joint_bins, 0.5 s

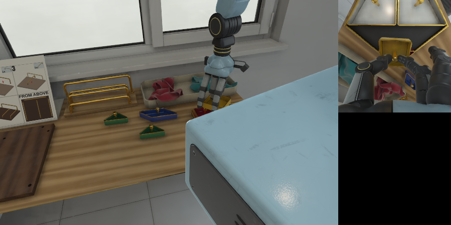R joints 27 59 10 105 -26 19 -115, 647 -207 136, 0 0 -100, -47 88 0, 9, tips 0 -17 175, 30 95 176, 0 16 177, -30 94 176. Torso joints 753. Camera 63 298 611, 72 -35 -60, -46 -89 -4

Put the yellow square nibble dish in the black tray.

142 141 129 118 118 126 113 0 128 128 128 128 128 128 128 128 128 128 128 128 128
